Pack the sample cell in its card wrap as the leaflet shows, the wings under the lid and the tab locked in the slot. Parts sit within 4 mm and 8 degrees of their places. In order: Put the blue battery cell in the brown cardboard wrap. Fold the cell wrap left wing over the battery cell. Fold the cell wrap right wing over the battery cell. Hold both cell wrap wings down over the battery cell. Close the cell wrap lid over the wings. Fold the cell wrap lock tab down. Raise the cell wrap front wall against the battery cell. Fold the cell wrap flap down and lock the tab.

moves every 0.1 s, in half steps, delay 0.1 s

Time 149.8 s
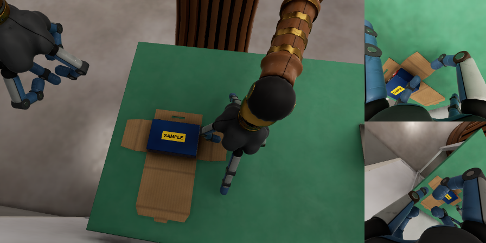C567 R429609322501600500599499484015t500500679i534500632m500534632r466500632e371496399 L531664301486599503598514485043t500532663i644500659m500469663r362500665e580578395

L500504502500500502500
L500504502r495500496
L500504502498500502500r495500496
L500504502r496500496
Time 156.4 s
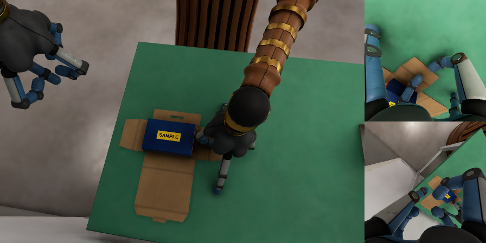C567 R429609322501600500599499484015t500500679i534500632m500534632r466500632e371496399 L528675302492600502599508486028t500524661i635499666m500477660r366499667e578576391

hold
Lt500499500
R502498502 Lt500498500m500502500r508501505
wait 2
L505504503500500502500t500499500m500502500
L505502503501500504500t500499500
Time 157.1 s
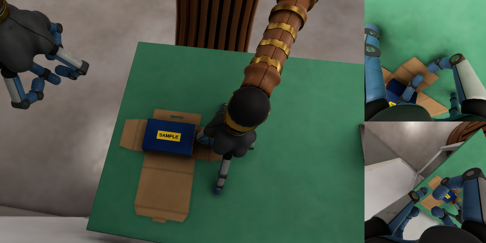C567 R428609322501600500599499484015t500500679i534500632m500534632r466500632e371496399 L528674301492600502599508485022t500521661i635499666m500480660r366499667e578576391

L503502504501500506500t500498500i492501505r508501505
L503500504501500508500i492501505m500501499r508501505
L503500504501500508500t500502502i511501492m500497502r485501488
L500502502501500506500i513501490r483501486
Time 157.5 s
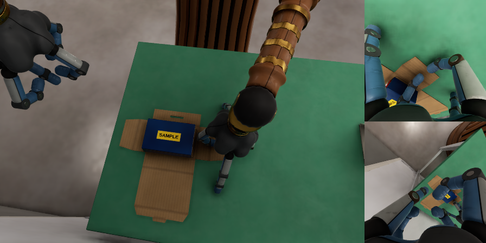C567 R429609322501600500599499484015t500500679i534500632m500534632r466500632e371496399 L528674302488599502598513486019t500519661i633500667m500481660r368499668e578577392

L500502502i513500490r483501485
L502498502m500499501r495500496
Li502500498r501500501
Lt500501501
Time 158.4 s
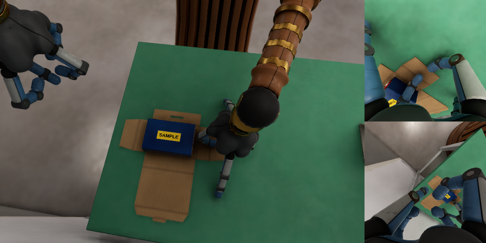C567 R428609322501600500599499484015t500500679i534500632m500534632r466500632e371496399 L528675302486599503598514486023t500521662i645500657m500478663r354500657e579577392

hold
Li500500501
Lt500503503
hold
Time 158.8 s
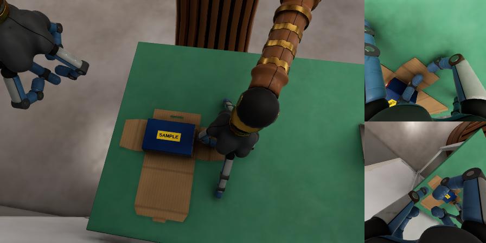C567 R428609322501600500599499484015t500500679i534500632m500534632r466500632e371496399 L528675302486599503598514486023t500521661i646500658m500478663r354500657e579577392

Li501500499
L500502502t500504504i502500498
L498502502
L496502503t500504504
L494502503
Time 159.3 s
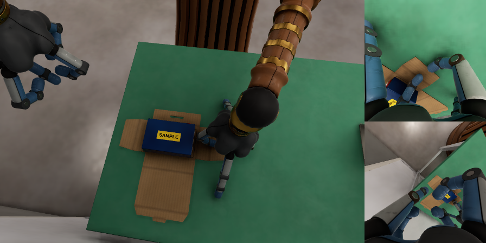C567 R429609322501600500599499484015t500500679i534500632m500534632r466500632e371496399 L528674302486599503598514486024t500522662i644500659m500478663r354500657e579577392

L494504503
L495504505
Lt500502503
L495504505
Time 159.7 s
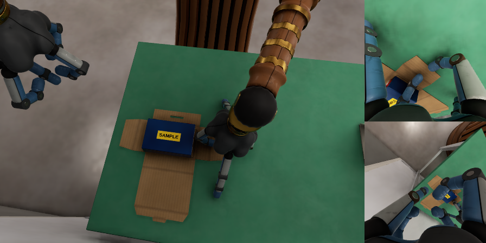C567 R429609322501600500599499484015t500500679i534500632m500534632r466500632e371496399 L527674302487599503598514486026t500524664i644500659m500478663r354500657e578577392

Lt500500502
hold
Lt500499501
Lt500498501
hold
L499504504t500497500
L499502504
L499500504t500497499
L498498502
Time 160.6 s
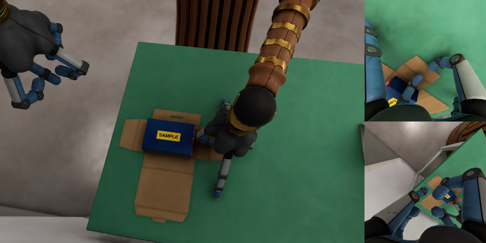C567 R429609322501600500599499484015t500500679i534500632m500534632r466500632e371496399 L527674302487599503598513486026t500524665i644500659m500478663r354500657e578577392

L498496502t500496498
L498494502
L498490502
L498488502t500496497
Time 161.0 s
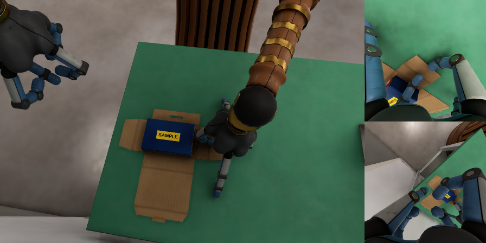C567 R428609322501600500599499484015t500500679i534500632m500534632r466500632e371496399 L527673302486599503598514486026t500523665i644500659m500478663r354500657e578577392

Lt500495496
hold
L498498500
Lt500496497
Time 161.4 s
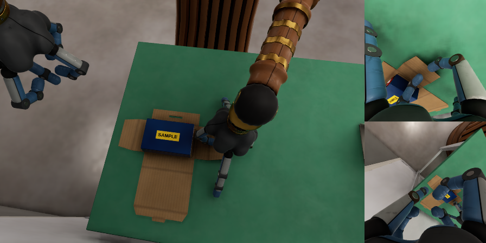C567 R428609322501600500599499484015t500500679i534500632m500534632r466500632e371496399 L527672302486599503598514486024t500522663i644500659m500478663r354500657e579577393

hold
L498494502
L499488504
L497484505
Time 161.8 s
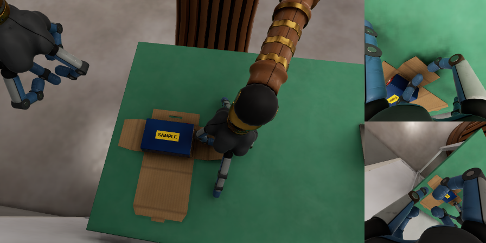C567 R429609322501600500599499484015t500500679i534500632m500534632r466500632e371496399 L527671302486599503598514486023t500521663i644500659m500478663r354500657e579577393

L497484505t500498498
L494486503
L494486503
L494484503t500498499
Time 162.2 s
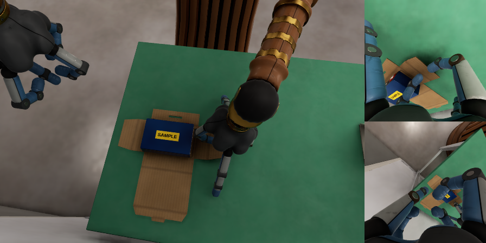C567 R428609322501600500599499484015t500500679i534500632m500534632r466500632e371496399 L526668302486599503598514486023t500521662i644500659m500478663r354500657e579577393

L494484503
L492484503
L491484504t500499499
L491484504t500499500
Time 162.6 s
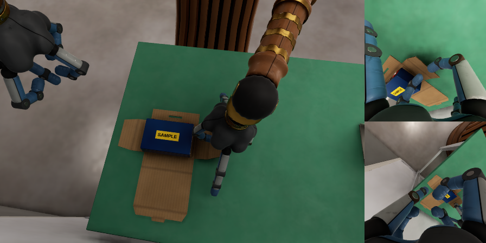C567 R429609322501600500599499484015t500500679i534500632m500534632r466500632e371496399 L525665303486599503598514486023t500521662i644500659m500478663r354500657e579577394

L490484502
L488484502
L489484504
L487484504
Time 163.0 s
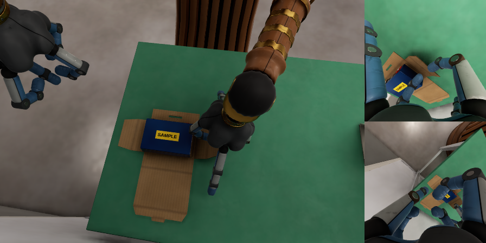C567 R429609322501600500599499484015t500500679i534500632m500534632r466500632e371496399 L522661303486599503598514486024t500522663i644500659m500478663r354500657e578577394

L484486503t500499500
L482488503
L482488503
L485486505t500501500
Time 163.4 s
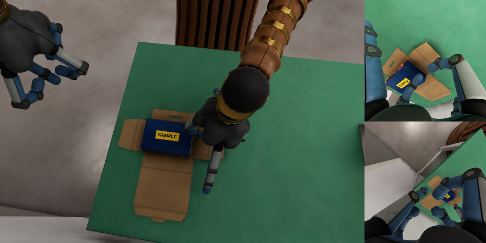C567 R428609322501600500599499484015t500500679i534500632m500534632r466500632e371496399 L519659303486599503598514486023t500521662i644500659m500478663r354500657e577577393

L485486505
L487490504
L489492504
L494494503
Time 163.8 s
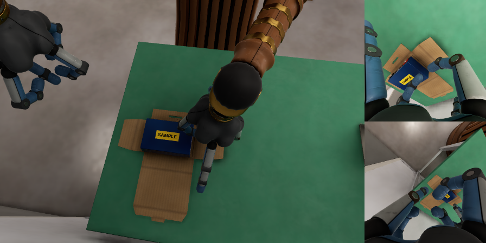C567 R428609322501600500599499484015t500500679i534500632m500534632r466500632e371496399 L515657304486599503598514486024t500522662i644500659m500478663r354500657e576577392

hold
hold
L510500500500498502500
L520502498501498504500
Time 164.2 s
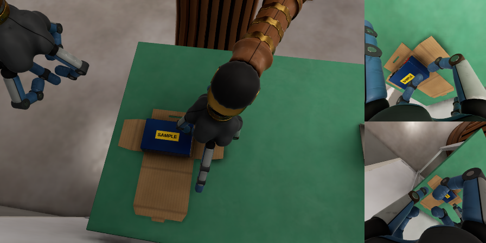C567 R428609322501600500599499484015t500500679i534500632m500534632r466500632e371496399 L515656304486599503598514486024t500522662i644500659m500478663r354500657e576577392

L526504499501500504500
L529504501501500504500
L530508499501500506500
L530514499501500506500
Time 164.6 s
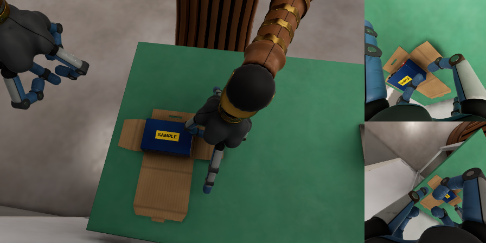C567 R429609322501600500599499484015t500500679i534500632m500534632r466500632e371496399 L520657303483598503598518486024t500522662i644500659m500478663r354500657e578577394

L530518499501500504500
L528520497501500506500
L524524498499500506500
L522526500499500506500
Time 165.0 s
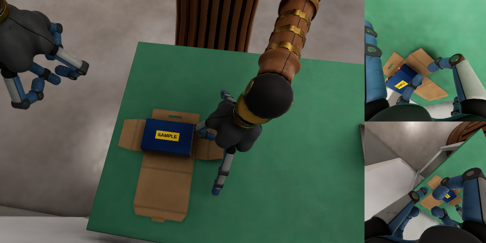C567 R428609322501600500599499484015t500500679i534500632m500534632r466500632e371496399 L525662303479598504597522486024t500522662i644500659m500478663r354500657e580578395

L516528501
L512528500501500504500
L506526499501500506500
L502522500
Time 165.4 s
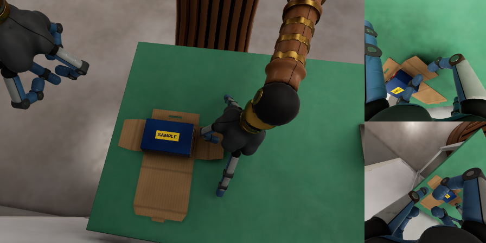C567 R428609322501600500599499484015t500500679i534500632m500534632r466500632e371496399 L528668302475597505596525486024t500522662i644500659m500478663r354500657e581578395

L498520502499500504500
L497516505
L495508505
L492500503
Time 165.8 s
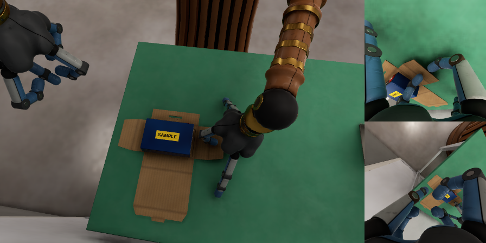C567 R428609322501600500599499484015t500500679i534500632m500534632r466500632e371496399 L527673302473596505595528486024t500522662i644500659m500478663r354500657e581578394

L494494503
L498492502
L498490502
L496486503
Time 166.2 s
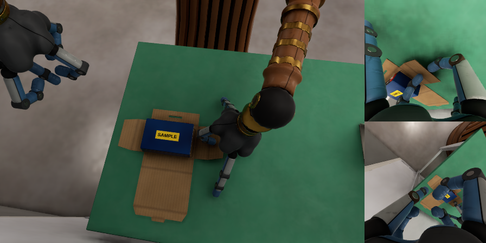C567 R428609322501600500599499484015t500500679i534500632m500534632r466500632e371496399 L526672303473596505595528486024t500522662i644500659m500478663r354500657e581578394

L496484503
L496482503
L496482503
L496480503
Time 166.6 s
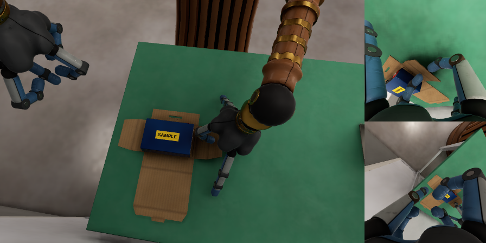C567 R428609322501600500599499484015t500500679i534500632m500534632r466500632e371496399 L525668303473596505595528486024t500522663i644500659m500478663r354500657e581578395

L494480503
L492482501
L490484502
L488488502
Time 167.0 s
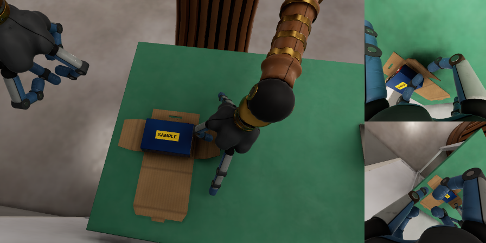C567 R428609322501600500599499484015t500500679i534500632m500534632r466500632e371496399 L523665303473596505595528486024t500522663i644500659m500478663r354500657e580578395

L487490504
L485492505t500500501
L483494505
L481496506
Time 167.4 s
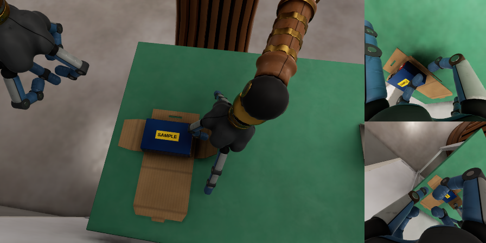C567 R428609322501600500599499484015t500500679i534500632m500534632r466500632e371496399 L519663304473596505595528486025t500522663i644500659m500478663r354500657e580578395

L478498504500500502500
L480500504t500499499
L485500505
L487502506t500498499
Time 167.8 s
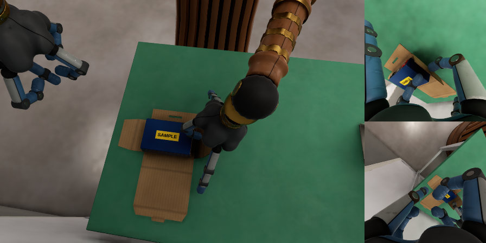C567 R428609322501600500599499484015t500500679i534500632m500534632r466500632e371496399 L514663304472596505595528486025t500522663i644500659m500478663r354500657e578577394

L493502505
L498500502500500500500
hold
hold
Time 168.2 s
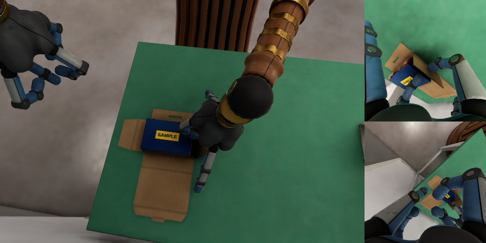C567 R428609322501600500599499484015t500500679i534500632m500534632r466500632e371496399 L513663305472596505595528487023t500521663i644500659m500478663r354500657e578577393

L504502501
L508504501
L512506500t500500499
L512508500
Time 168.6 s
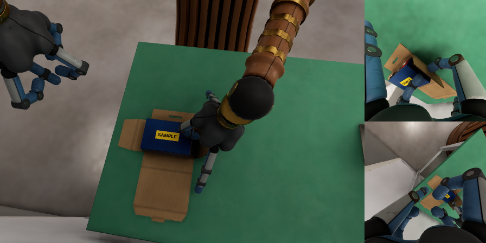C567 R428609322501600500599499484015t500500679i534500632m500534632r466500632e371496399 L514664304472596505595528487023t500521663i644500659m500478663r354500657e578577393

L510510500t500501500
L510510500
hold
L505500503
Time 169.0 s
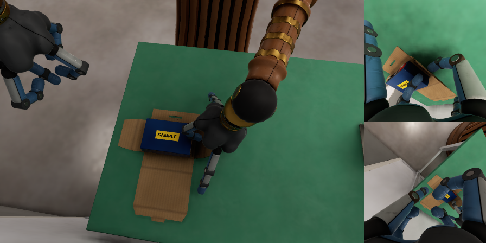C567 R428609322501600500599499484015t500500679i534500632m500534632r466500632e371496399 L516667304472596505595528487024t500522663i644500659m500478663r354500657e578577393

hold
hold
L504502501
L508506501
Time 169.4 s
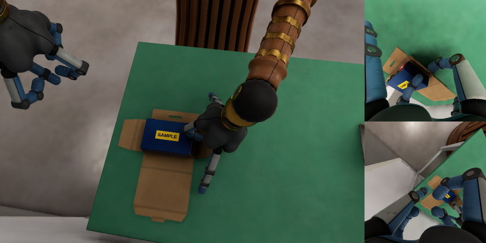C567 R428609322501600500599499484015t500500679i534500632m500534632r466500632e371496399 L516667304472596505595528487024t500522663i644500659m500478663r354500657e578577393

L510508500
L510506500
L510506500
L510508500
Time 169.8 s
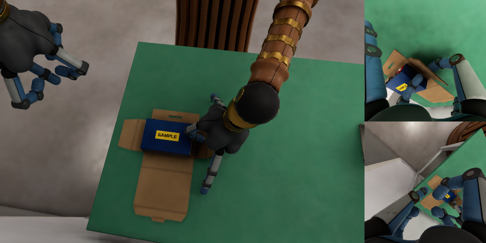C567 R428609322501600500599499484015t500500679i534500632m500534632r466500632e371496399 L517669304472596505595528487024t500522663i644500659m500478663r354500657e579577393

hold
hold
hold
hold
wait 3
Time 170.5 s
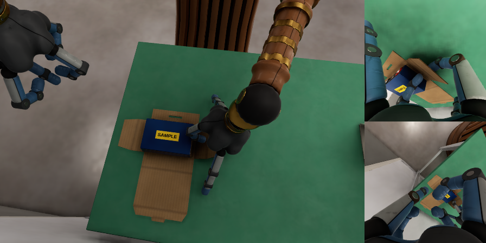C567 R428609322501600500599499484015t500500679i534500632m500534632r466500632e371496399 L518670304472596505595528487024t500522663i644500659m500478663r354500657e579577393

hold
L500494500
L496488501
L491484504
L489482504
L487482504
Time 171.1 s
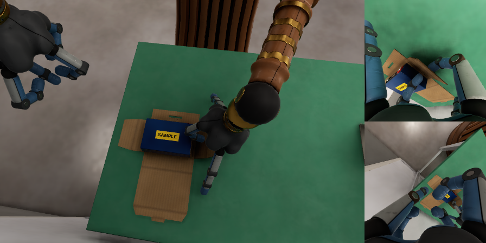C567 R428609322501600500599499484015t500500679i534500632m500534632r466500632e371496399 L517668304472596505595528487024t500522663i644500659m500478663r354500657e579577393

L485482505
L482482503
L480482504t500499500
L481484506
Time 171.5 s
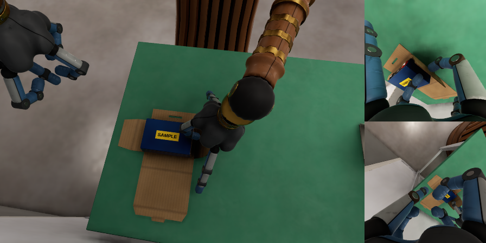C567 R428609322501600500599499484015t500500679i534500632m500534632r466500632e371496399 L513664304472596505595528487025t500522663i644500659m500478663r354500657e578577393

L481486506
L480486504
L480488504
L480490504
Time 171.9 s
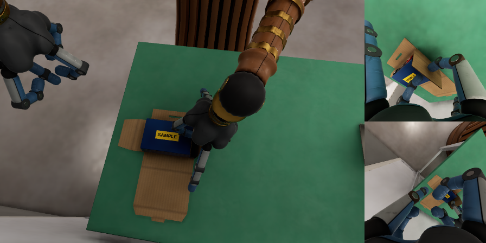C567 R428609322501600500599499484015t500500679i534500632m500534632r466500632e371496399 L508661305472596505595528487024t500522663i644500659m500478663r354500657e577577393

L479492506
L477494506t500499499
L476498504
L482498503
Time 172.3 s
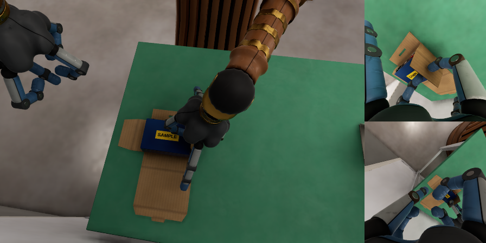C567 R428609322501600500599499484015t500500679i534500632m500534632r466500632e371496399 L503660306472596505595528487024t500522663i644500659m500478663r354500657e575576391

L487496504
L489496506
L489500506
L489502504
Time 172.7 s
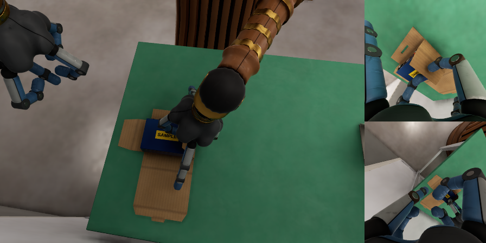C567 R429609322501600500599499484015t500500679i534500632m500534632r466500632e371496399 L500660306473596505595528487025t500522663i644500659m500478663r354500657e574576390

L487504504
L489504504
L491506504t500498500
L492508503t500499500
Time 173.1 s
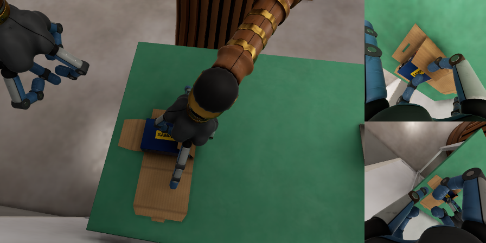C567 R429609322501600500599499484015t500500679i534500632m500534632r466500632e371496399 L497660307473596505595528487024t500522662i644500659m500478663r354500657e573575390

L494508503
L496508503t500500501
L498508502
L498508502t500501502
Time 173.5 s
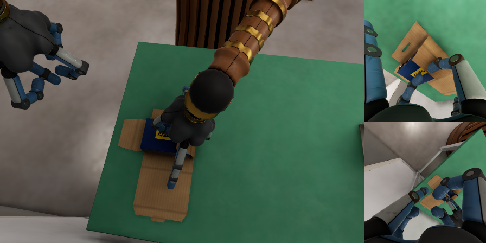C567 R429609322501600500599499484015t500500679i534500632m500534632r466500632e371496399 L495662307473596505595528487022t500520661i644500659m500478663r354500657e572575389

hold
Lt500503503
Lt500503504
Lt500503504
Lt500503504
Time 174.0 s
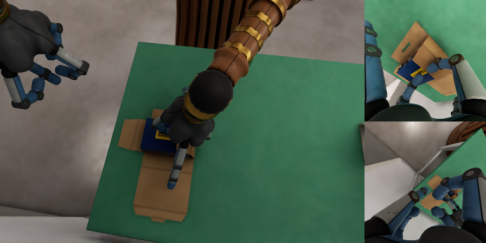C567 R429609322501600500599499484015t500500679i534500632m500534632r466500632e372496399 L495662307473596505595528487022t500520661i644500659m500478663r354500657e572575388

Lt500504504
Lt500504505
hold
Lt500504505
hold
Lt500505505
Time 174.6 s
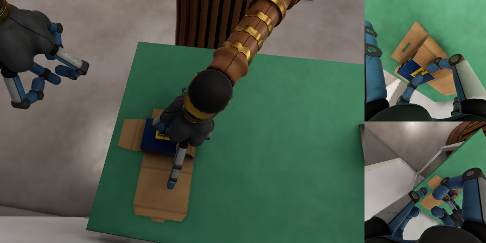C567 R429609322501600500599499484015t500500679i534500632m500534632r466500632e371496399 L495662307473596505595527487023t500521662i644500659m500478663r354500657e572575388

L504502501
L508494501
L514488499t500505505
L518486501
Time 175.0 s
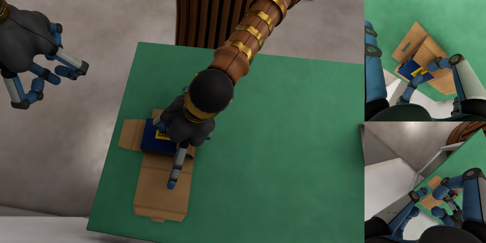C567 R428609322501600500599499484015t500500679i534500632m500534632r466500632e371496399 L496661307473596505595528486025t500523665i644500659m500478663r354500657e572575389

L524482500
L528482499t500501500
L530482497t500499499
L530486499t500498497
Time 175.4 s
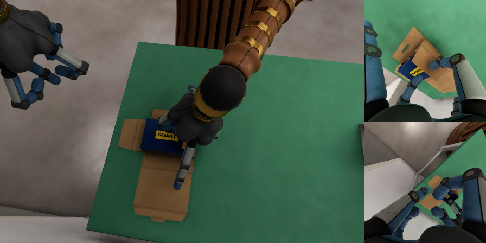C567 R429609322501600500599499484015t500500679i534500632m500534632r466500632e371496399 L501657306472596505595528487028t500526667i644500659m500478663r354500657e574576391

L530486499t500497496
L532484498t500497497
L532484498
L532484498
